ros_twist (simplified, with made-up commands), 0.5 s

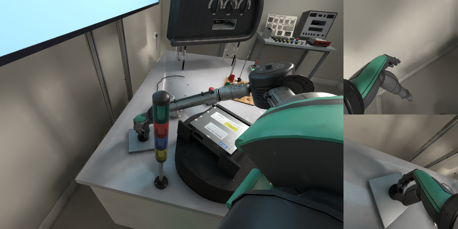R 522 -297 807, 0 -1 -100, 99 15 0, 16, tips 15 31 124, 24 62 125, 6 62 125, -10 43 56, -22 42 51. L 449 280 888, -1 0 -100, -82 -57 1, 96, tips 15 12 123, 21 -106 124, 4 -106 125, -13 -107 122, -28 -104 102. Base. Head -42 38. Camera 100 -58 1348, 53 -53 -66, -67 -74 6

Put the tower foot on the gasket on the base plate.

right_twist: {linear: {x: 0.001, y: 0.004, z: -0.002}, angular: {x: 0.00, y: 0.00, z: -1.80}}
right_gripper: {position: 0.002}
right_thumb: {thumb_x: 0.000, thumb_y: 0.000, thumb_z: 0.000}
right_index: {index_x: 0.000, index_y: 0.000, index_z: 0.000}
right_middle: {middle_x: 0.000, middle_y: 0.000, middle_z: 0.000}
right_ring: {ring_x: 0.000, ring_y: 0.000, ring_z: 0.000}
right_little: {little_x: 0.000, little_y: 0.000, little_z: 0.000}
left_twist: {linear: {x: 0.000, y: 0.000, z: 0.000}, angular: {x: 0.00, y: 0.00, z: 0.00}}
left_gripper: {position: 0.096}
left_thumb: {thumb_x: 0.000, thumb_y: 0.000, thumb_z: 0.000}
left_index: {index_x: 0.000, index_y: 0.000, index_z: 0.000}
left_middle: {middle_x: 0.000, middle_y: 0.000, middle_z: 0.000}
left_ring: {ring_x: 0.000, ring_y: 0.000, ring_z: 0.000}
left_little: {little_x: 0.000, little_y: 0.000, little_z: 0.000}
cmd_vel: {linear: {x: 0.000, y: 0.000}, angular: {z: 0.000}}
head: {pan: 0.00, tilt: 0.00}
